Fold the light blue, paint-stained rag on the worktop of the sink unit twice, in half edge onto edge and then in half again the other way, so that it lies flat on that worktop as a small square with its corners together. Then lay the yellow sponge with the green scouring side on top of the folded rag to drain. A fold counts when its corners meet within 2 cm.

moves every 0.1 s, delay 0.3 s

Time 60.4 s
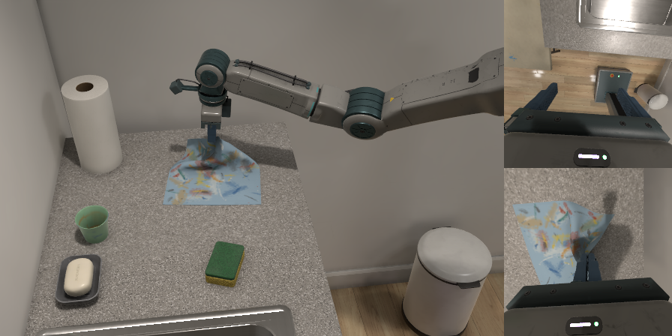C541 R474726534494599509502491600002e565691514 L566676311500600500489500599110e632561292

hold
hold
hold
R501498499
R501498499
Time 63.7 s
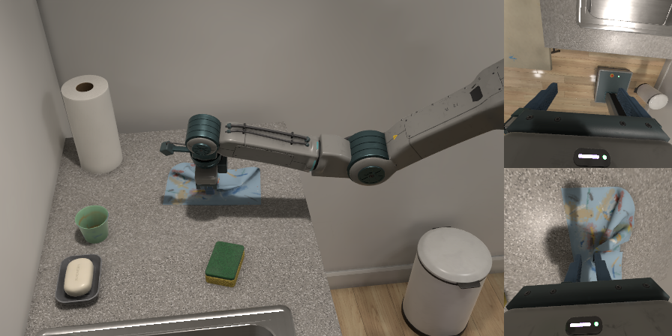C541 R474737503500596529503471596023e563701486 L566676311500600500489500599110e632561292

R496496523490540509500
R495496526489543508500
R495497528489544507500
R495497530489545506500
R495497532489545505500
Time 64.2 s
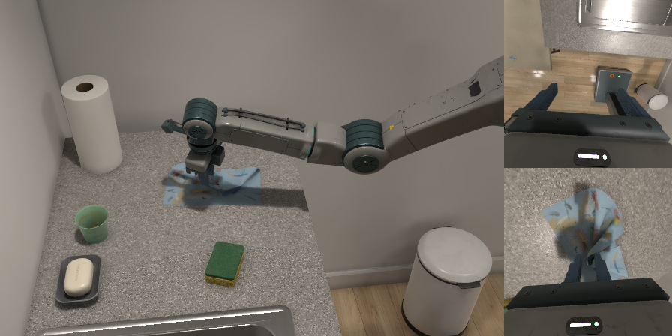C541 R472735508501598520539481590023e561696492 L566676311500600500489500599110e632561292

R495498532489543503500
R497498524492531502500
hold
hold
hold
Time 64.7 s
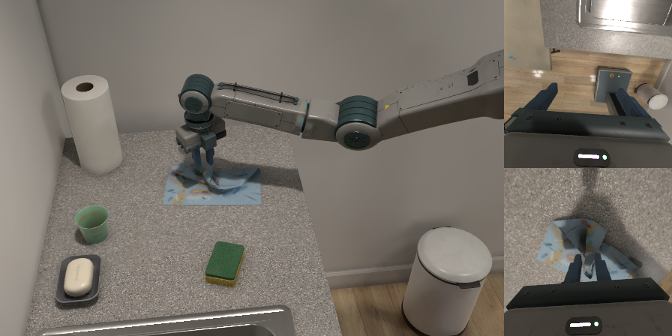C541 R469734520501600504586498551023e558688503 L566676311500600500489500599110e632561292

hold
hold
hold
hold
R502499501
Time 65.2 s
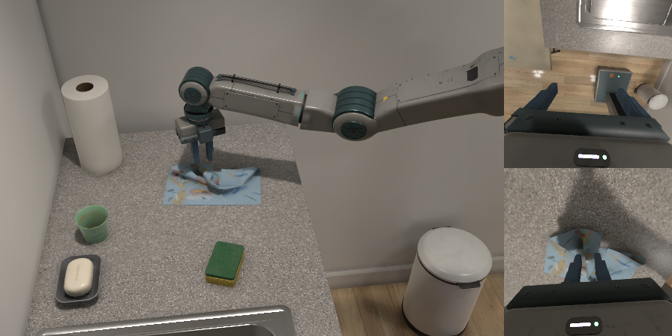C541 R469734524500600500593500537023e557685505 L566676311500600500489500599110e632561292

hold
hold
R508504509500514500500
R513511518500527500500
R516519523500534500500
R514522521500530500500
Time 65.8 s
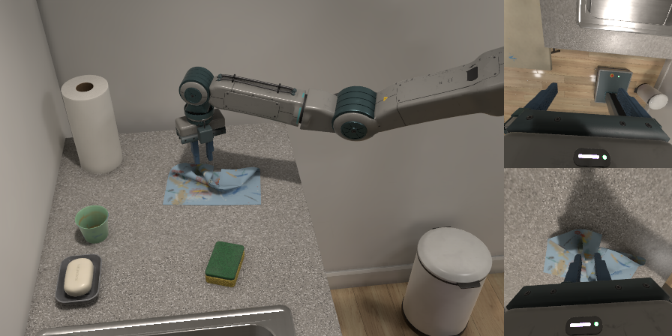C541 R469734524500600500593500537023e557685505 L566676311500600500489500599110e632561292

R510524514500520500500
R505524507
R502520501
R501515499500501501477
hold
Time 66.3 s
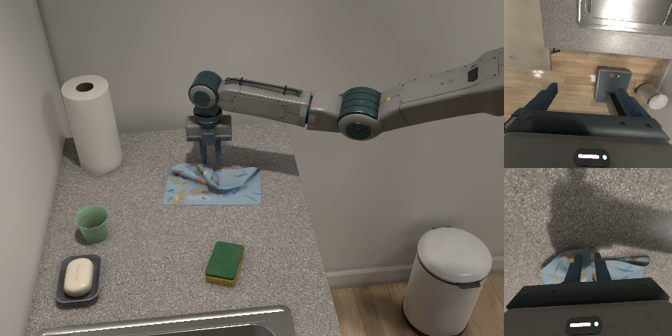C541 R473742532500600500600500500023e561689510 L566676311500600500489500599110e632561292

hold
hold
hold
hold
R501500500
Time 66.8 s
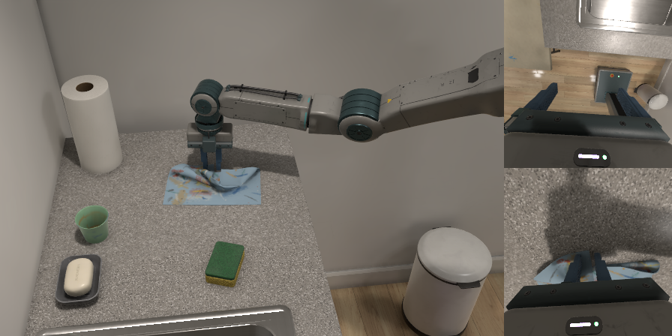C541 R473747531499600500600501498015e562689509 L566676311500600500489500599110e632561292

R501494499
R500487498
R498480497
R497477496
R498481496
hold
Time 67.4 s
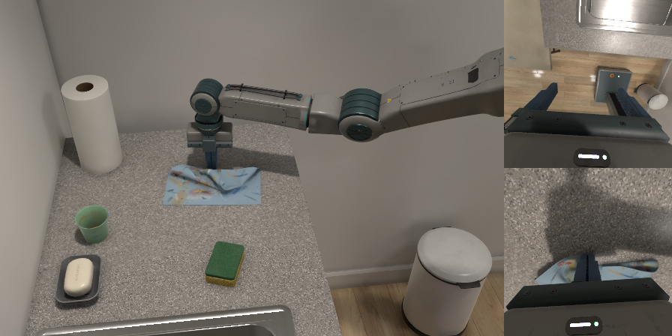C541 R473746531500600500600500498001e562689509 L566676311500600500489500599110e632561292

hold
hold
hold
R497490494503488500500
R492482489507476501500
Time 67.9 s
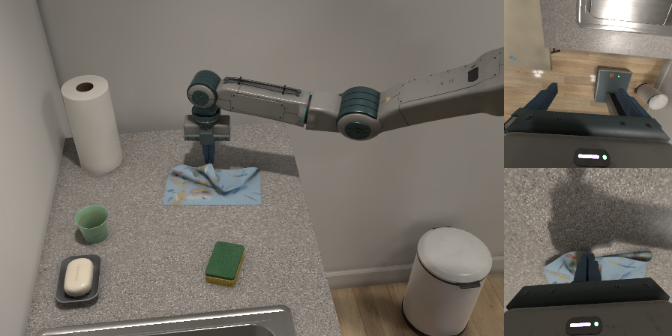C541 R472740530500600500600500498001e561688509 L566676311500600500489500599110e632561292

R487476482509465501500
R484477480509462500500
R481481476508461499500
R479484475507461498500
R476489472508461498500
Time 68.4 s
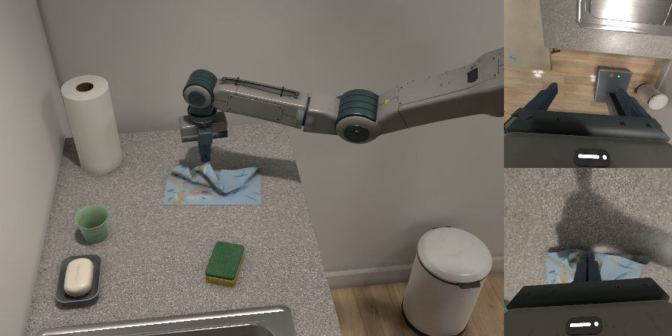C541 R469736527498600506597500524001e559688506 L566676311500600500489500599110e632561292

R475493470509462500500
R473499468511463504500
R473503467513465508500
R474511469515465510500
R477517471517466510500
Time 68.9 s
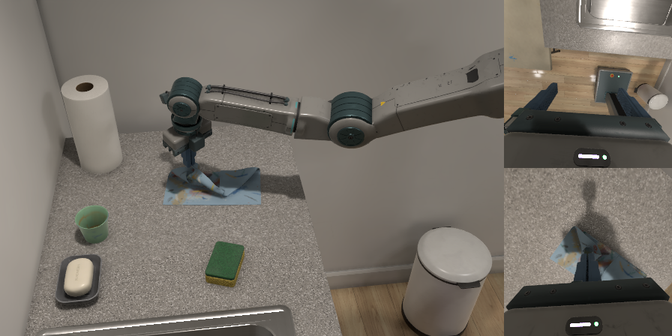C541 R459731515493599516570493571001e553683496 L566676311500600500489500599110e632561292

R481522477517468508500
R486523483517471507500
R492524490517474506500
R495523493516477505516
R498517497511484503500
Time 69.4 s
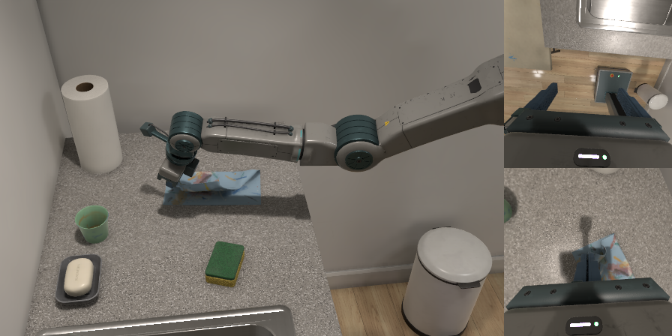C541 R449737503471592528531481593001e556690486 L566676311500600500489500599110e632561292

R500508499506492502500
R501502500
hold
hold
R502497499
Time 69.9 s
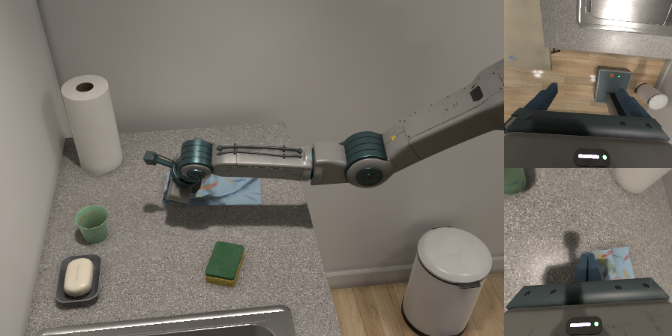C541 R447744501458584534509466594002e561698482 L566676311500600500489500599110e632561292

R506488494
R511479490500499499506
R518476495500494495500
R523478505499487490500
R527483517498479484500
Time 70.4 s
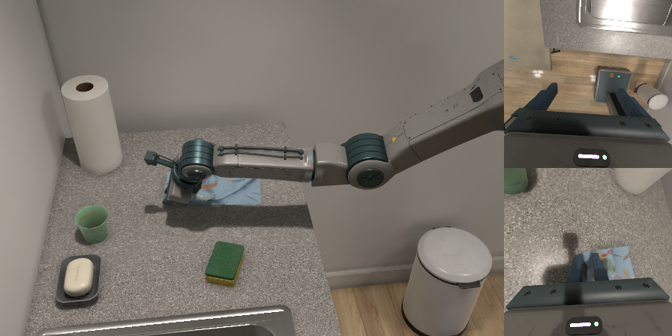C541 R448743500458584534509466594023e562699482 L566676311500600500489500599110e632561292

R528488523498472480500
R530492527498468480500
R532494528499466481500
R533495528499465483500
R534495527499465485500
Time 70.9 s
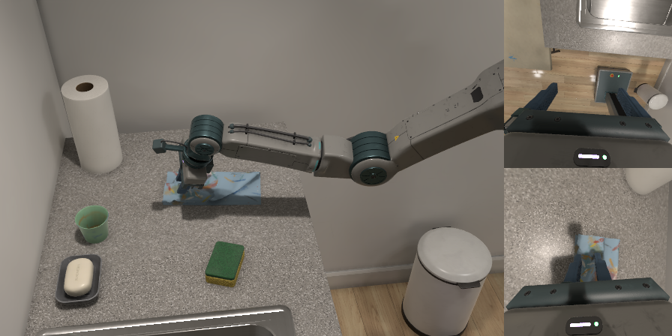C541 R457736503467591524480468593023e565702487 L566676311500600500489500599110e632561292

R535496527499464487500
R535497528500463489500
R535497529501462490500
R534498528501464492500
R525498520500474495500
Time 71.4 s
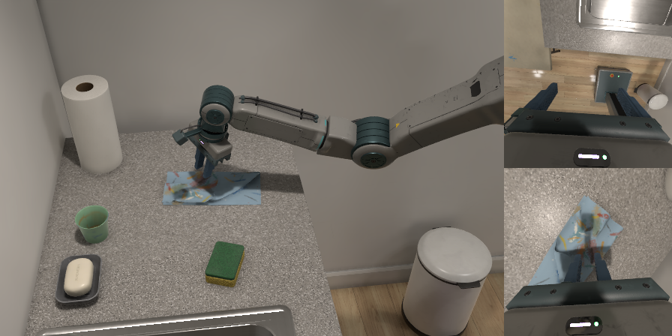C541 R470734515480597510433479571023e569703502 L566676311500600500489500599110e632561292

R515499511500486497500
hold
hold
hold
hold
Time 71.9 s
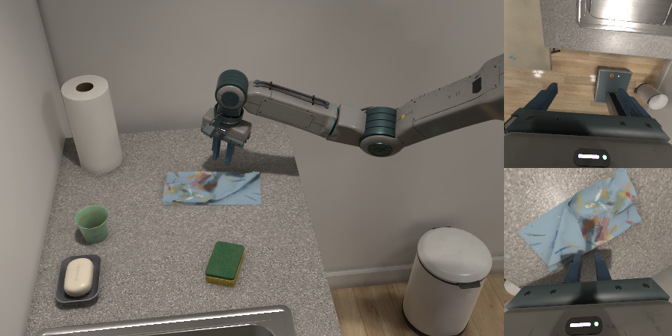C541 R480734524485599504409485540023e575704513 L566676311500600500489500599110e632561292

R499504497500487495500
R498509494499474490500
R497516491499467488500
R497520491498470489500
R498523493499479493500
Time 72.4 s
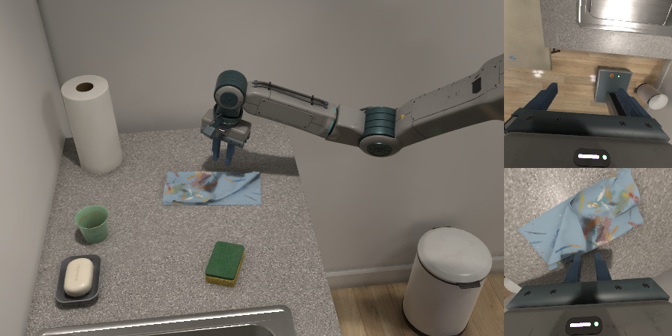C541 R480735523488599504407488534023e575704513 L566676311500600500489500599110e632561292

R500523497499489496500
R501520499
R502515500500499500477
hold
R501503500
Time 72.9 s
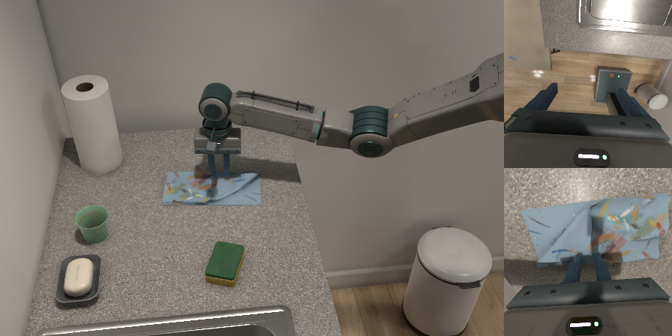C541 R479744521500600500400500501023e568699508 L566676311500600500489500599110e632561292

hold
hold
R501501500
R501500500
R502494500
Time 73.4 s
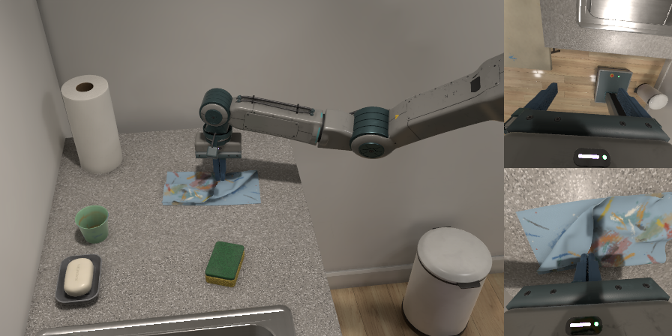C541 R479747521500600500400500501001e568700507 L566676311500600500489500599110e632561292

R503487499
R505480497
R506477495
R506482496
hold
hold
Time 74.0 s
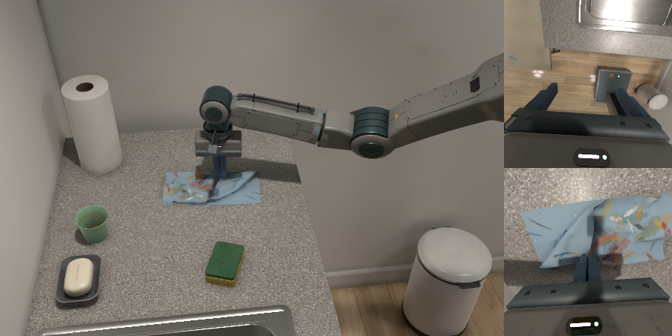C541 R479744520500600500400500501001e569700508 L566676311500600500489500599110e632561292

hold
hold
hold
R501498500
hold
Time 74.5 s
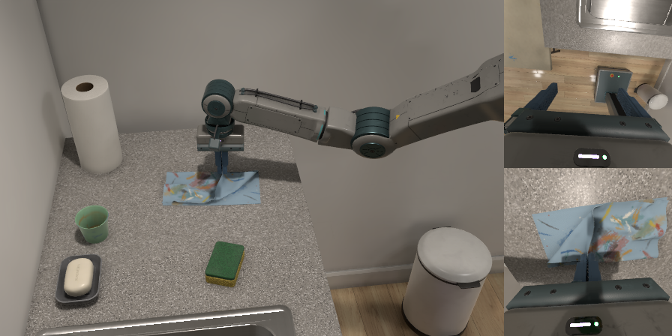C541 R481740519500600500400500501001e569700508 L566676311500600500489500599110e632561292

hold
hold
hold
hold
hold
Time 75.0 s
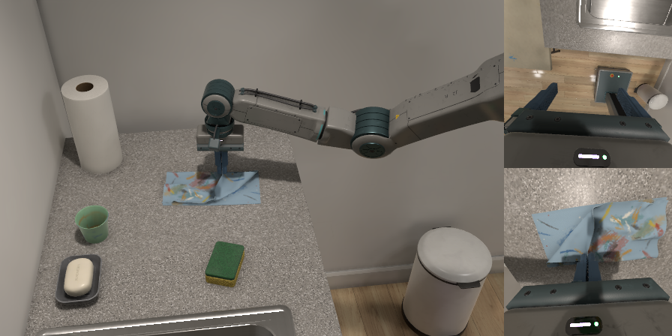C541 R480740519500600500400500501001e569700508 L566676311500600500489500599110e632561292

hold
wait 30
R504495497502511505500
R507491494504522511500
R511488490505532515500
R514487488504535516500
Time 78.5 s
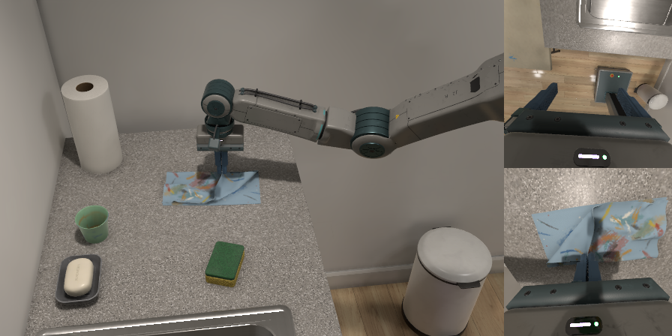C541 R480740519500600500400500501001e569700508 L566676311500600500489500599110e632561292

R516487485501536515500
R518488484499536514500
R519490482498537513500
R521493480498537511500
R523497478502536508500
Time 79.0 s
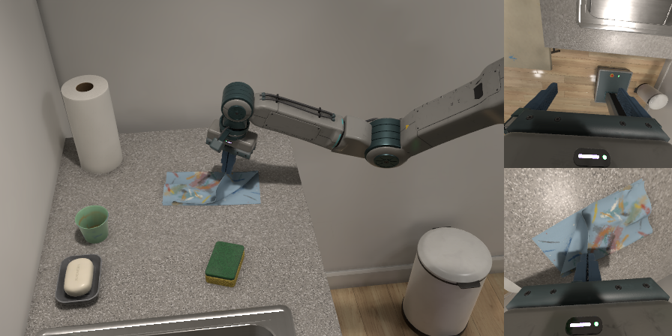C541 R484736516484598508409482538001e579710509 L566676311500600500489500599110e632561292

R524501477507535505500
R524506477510535504500
R523510479512535504500
R519515482512534506500
R515517486512533508500
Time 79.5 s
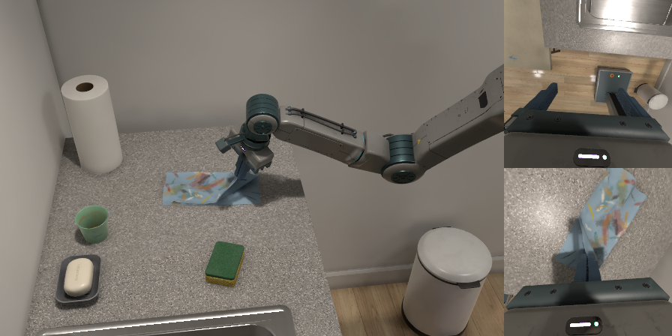C541 R493734508476595520443469576001e588719504 L566676311500600500489500599110e632561292

R512521491512531509500
R509522494512528510516
R505516497509519507500
R503509498505510504500
hold
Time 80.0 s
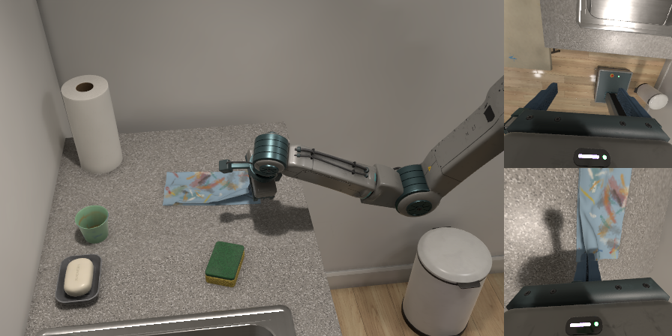C541 R500740501484588545487453587001e592726485 L566676311500600500489500599110e631561292

hold
hold
R501497500500500500512
R502488492
R504481484499499499500
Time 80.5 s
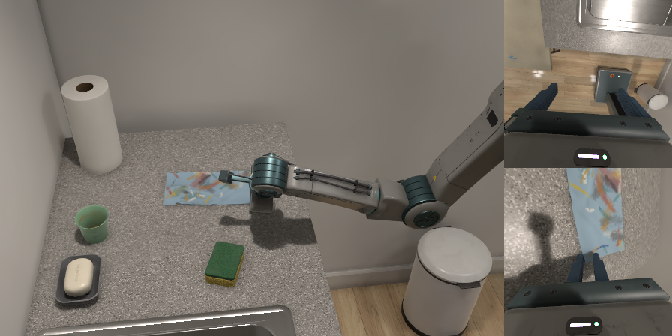C541 R501744499487583554505446584017e594727479 L566676311500600500489500599110e632561292

R504476487497493497500
R504479496493484494500
R503484506490474492500
R503489512488467490500
R502492514489463489500
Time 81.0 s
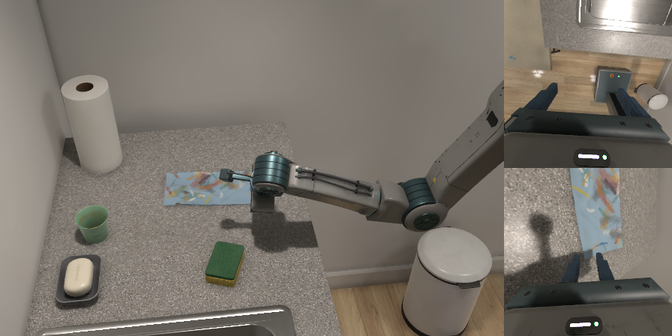C541 R502740496487583553503446584029e593727476 L566676311500600500489500599110e632561292

R502494514491461490500
R502495512494460491500
R503496511495459493500
R503496511497459494500
R503497513498459495500
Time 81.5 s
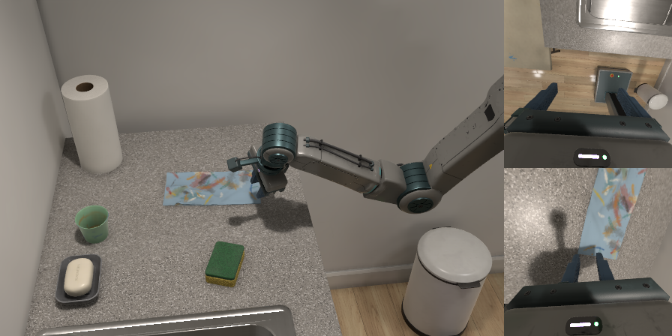C541 R502735500480592534459461582029e594726491 L566676311500600500489500599110e632561292

R503497513500459496500
R503498514502459496500
R503498513503458497500
R503498512504460498500
R502499509503471499500
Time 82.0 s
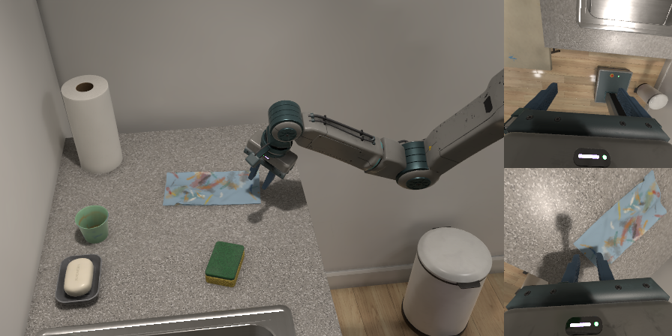C541 R503734504474595516417469547029e597723507 L566676311500600500489500599110e632561292

hold
R501499502501494500500
hold
hold
hold
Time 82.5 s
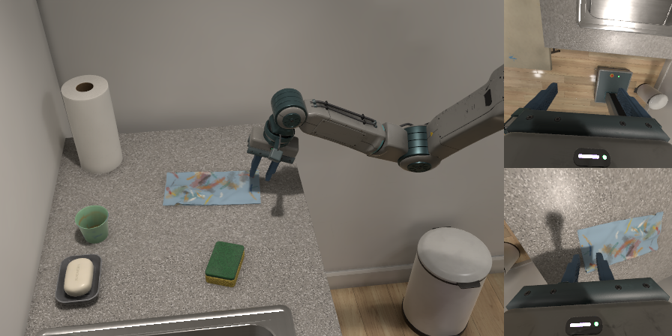C541 R504734509471596507404471502029e600720518 L566676311500600500489500599110e631561292

R499507501497500494500
R497516501495500488500
R496523501494500484500
R497526500495500484500
R499525500497500487500
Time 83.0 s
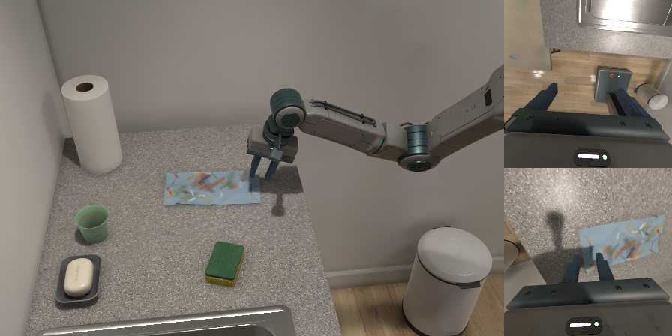C541 R503735509474596505403474500029e600720518 L566676311500600500489500599110e631561292

R501522501498500490500
R502517500499500494500
R502511500
R501506500
hold
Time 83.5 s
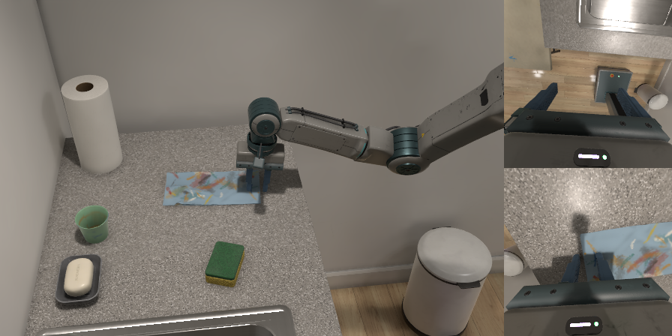C541 R502746509493600500400493501029e593718513 L566676311500600500489500599110e631561292

hold
hold
R501502501500500500471
hold
hold
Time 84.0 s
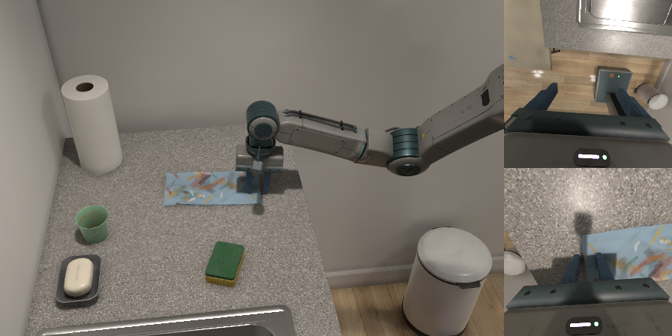C541 R502747509495600500400495501029e592718512 L566676311500600500489500599110e631561292

hold
hold
hold
R502501501
R502495501
R502487501500500500500
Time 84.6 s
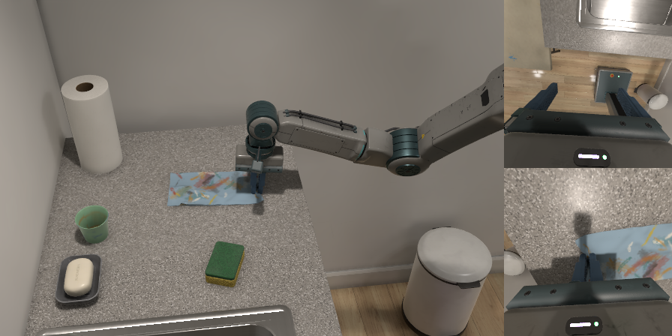C541 R502747509495600500400495501005e592718512 L566676311500600500489500599110e631561292

R502481501500500505500
R503478500500500509500
R504484500500500509500
hold
hold
